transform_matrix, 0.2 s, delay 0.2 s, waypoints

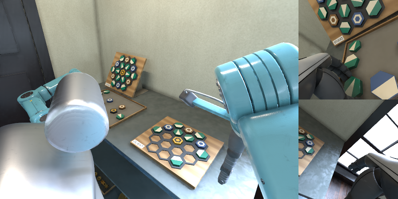R 482 -297 296, 0 0 -100, 100 0 0, 96, tips 15 -12 123, 21 106 124, 4 106 125. L 444 715 24, 0 0 -100, -69 -73 0, 51, tips 15 -14 124, 21 -80 126, 4 -80 125. Base. Camera 199 -374 550, 51 73 -46, 83 -56 3
right matrix: 0.000 1.000 0.000 0.482 1.000 0.000 0.000 -0.297 0.000 0.000 -1.000 0.296; gripper: 0.096; thumb: 0.015 -0.012 0.123; index: 0.021 0.106 0.124; middle: 0.004 0.106 0.125
left matrix: 0.726 -0.688 0.002 0.444 -0.688 -0.726 0.001 0.715 0.001 -0.002 -1.000 0.024; gripper: 0.051; thumb: 0.015 -0.014 0.124; index: 0.021 -0.080 0.126; middle: 0.004 -0.080 0.125
base: 0.000 0.000 0.000

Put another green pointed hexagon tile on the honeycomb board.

left matrix: 0.720 -0.694 0.002 0.444 -0.694 -0.720 -0.004 0.715 0.005 0.002 -1.000 0.024; gripper: 0.041; thumb: 0.015 -0.019 0.124; index: 0.021 -0.075 0.126; middle: 0.004 -0.075 0.125
